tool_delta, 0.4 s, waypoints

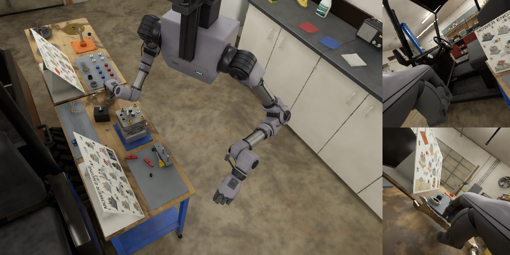R -427 1239 1240, -30 89 35, -54 -46 70, 31, tips 15 25 124, 23 73 126, 5 70 125, -11 40 65, -27 38 58. L 202 1069 456, -28 94 -22, 53 34 78, 0, tips 21 -44 80, 20 -47 125, 5 -44 74, -11 -40 66, -27 -37 60. Base. Camera 1256, 7 78 62, 100 -9 0

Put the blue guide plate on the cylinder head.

R499506504540504503498t500500500i500497500m500500500r500500500l500500501 Lt500499500i500500500m500500500r500500500l500500500 B500500500
